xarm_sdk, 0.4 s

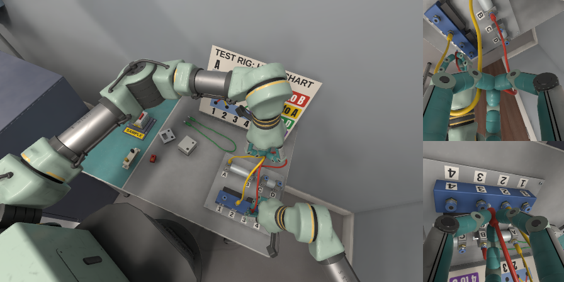R 441 -152 113, 1 34 -94, -4 94 33, 9, tips 0 -12 146, 10 6 146, -11 6 146. L 539 -68 287, 11 -32 -94, 95 32 0, 0, tips 0 7 133, 6 -2 133, -8 -5 134. Base. Camera 244 -64 765, 40 25 -88, 66 -75 9
right.set_servo_cartesian([440.9, -151.8, 112.9, 160.5, 1.1, -177.8])
right.set_gripper_position(51)
right.move_thumb(0.0, -12.1, 145.9)
right.move_index(10.5, 5.8, 146.1)
right.move_middle(-11.3, 6.0, 145.8)
left.set_servo_cartesian([538.9, -68.2, 287.4, 179.7, 19.9, 108.6])
left.set_gripper_position(0)
left.move_thumb(0.0, 7.4, 133.4)
left.move_index(6.2, -1.7, 132.7)
left.move_middle(-8.4, -5.1, 134.4)
base.move(0.0, 0.0, 0.0)

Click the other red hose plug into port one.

right.set_servo_cartesian([387.2, -99.5, 112.3, 163.8, 1.1, -188.2])
right.set_gripper_position(0)
right.move_thumb(0.0, -1.1, 140.5)
right.move_index(-4.9, -2.6, 136.8)
right.move_middle(3.9, -2.1, 136.7)
left.set_servo_cartesian([516.1, -72.0, 265.8, 179.9, 19.9, 108.6])
left.move_thumb(0.0, -1.4, 126.8)
left.move_index(-5.4, 2.7, 123.7)
left.move_middle(5.5, 2.9, 123.9)
